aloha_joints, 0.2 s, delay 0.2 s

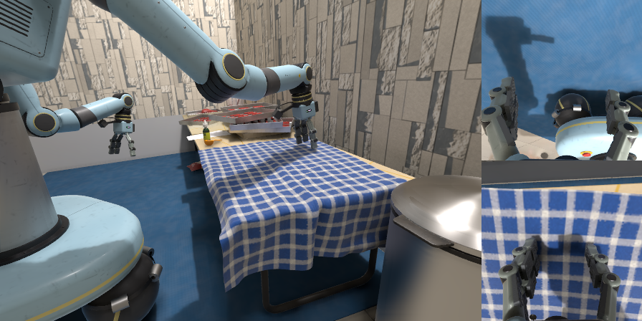R joints 57 27 59 19 -83 32, 659 -505 352, 16 -10 -98, -70 -71 -4, 62. L joints 33 0 93 0 -115 0, 465 242 303, -24 0 -97, 0 -100 0, 104. Torso joints 35. Camera -158 -704 582, 82 47 -32, 48 -88 -7
[0.572, 0.002, 1.630, 0.004, -2.003, 0.001, 1.00, 0.993, 0.468, 1.032, 0.330, -1.446, 0.553, 0.60, 0.035]

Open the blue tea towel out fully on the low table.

[0.573, 0.002, 1.628, 0.003, -2.003, 0.001, 1.00, 1.027, 0.440, 0.949, 0.300, -1.394, 0.531, 0.60, 0.035]
